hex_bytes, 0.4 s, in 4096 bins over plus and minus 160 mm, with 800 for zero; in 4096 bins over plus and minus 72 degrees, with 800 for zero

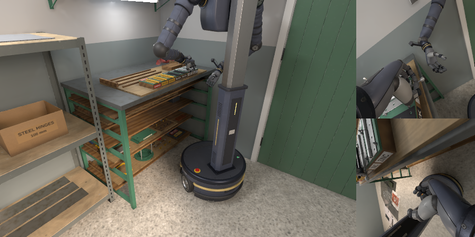R 270 485 1595, -29 11 -95, -55 79 26, 45, tips 15 17 124, 21 77 125, 4 77 125, -12 78 122, -27 80 109. L 122 406 1591, 30 93 20, -60 35 -72, 0, tips 19 -36 106, 19 -50 108, 7 -45 63, -10 -43 56, -22 -42 51. Base. Camera 1314, 1 46 89, 100 -1 0

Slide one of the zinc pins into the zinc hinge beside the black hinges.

8008008008008008008748008008008008008008008008008008008008008008007F88057FE800800800FFF7FA812805800800800800800800800800800800800800800800800
